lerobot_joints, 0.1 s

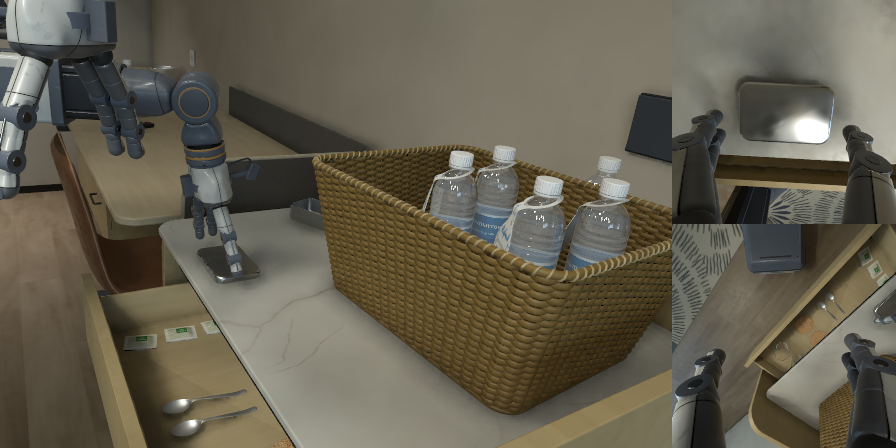R joints -24 114 150 0 -114 -66, 535 51 1164, 0 0 -100, 0 100 0, 126, tips 0 -75 146, 12 74 147, -12 74 147. L joints 23 90 46 -5 -82 112, 510 391 936, 9 13 -99, 71 -71 -2, 126, tips 0 75 145, 12 -74 146, -12 -74 147. Torso joints 670. Camera 865 -337 1300, -21 91 -36, 96 26 9
{"right_j1.pos": -24.0, "right_j2.pos": 114.0, "right_j3.pos": 149.7, "right_j4.pos": 0.2, "right_j5.pos": -113.6, "right_j6.pos": -66.0, "right_grip.pos": 100, "right_thumb_x.pos": 0.0, "right_thumb_y.pos": -74.9, "right_thumb_z.pos": 145.6, "right_index_x.pos": 11.5, "right_index_y.pos": 73.6, "right_index_z.pos": 146.7, "right_middle_x.pos": -11.5, "right_middle_y.pos": 73.6, "right_middle_z.pos": 146.7, "left_j1.pos": 22.9, "left_j2.pos": 90.2, "left_j3.pos": 45.7, "left_j4.pos": -4.9, "left_j5.pos": -82.0, "left_j6.pos": 112.4, "left_grip.pos": 100, "left_thumb_x.pos": 0.0, "left_thumb_y.pos": 75.3, "left_thumb_z.pos": 145.5, "left_index_x.pos": 11.5, "left_index_y.pos": -74.2, "left_index_z.pos": 146.4, "left_middle_x.pos": -11.5, "left_middle_y.pos": -74.3, "left_middle_z.pos": 146.5, "t1.pos": 670.0}

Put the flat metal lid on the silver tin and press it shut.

{"right_j1.pos": -24.0, "right_j2.pos": 114.0, "right_j3.pos": 149.7, "right_j4.pos": 0.2, "right_j5.pos": -113.6, "right_j6.pos": -66.0, "right_grip.pos": 100, "right_thumb_x.pos": 0.0, "right_thumb_y.pos": -74.9, "right_thumb_z.pos": 145.6, "right_index_x.pos": 11.5, "right_index_y.pos": 73.6, "right_index_z.pos": 146.7, "right_middle_x.pos": -11.5, "right_middle_y.pos": 73.6, "right_middle_z.pos": 146.7, "left_j1.pos": 22.9, "left_j2.pos": 89.7, "left_j3.pos": 46.5, "left_j4.pos": -5.3, "left_j5.pos": -81.1, "left_j6.pos": 113.0, "left_grip.pos": 100, "left_thumb_x.pos": 0.0, "left_thumb_y.pos": 74.7, "left_thumb_z.pos": 145.5, "left_index_x.pos": 11.5, "left_index_y.pos": -73.7, "left_index_z.pos": 146.2, "left_middle_x.pos": -11.5, "left_middle_y.pos": -74.5, "left_middle_z.pos": 146.2, "t1.pos": 670.0}
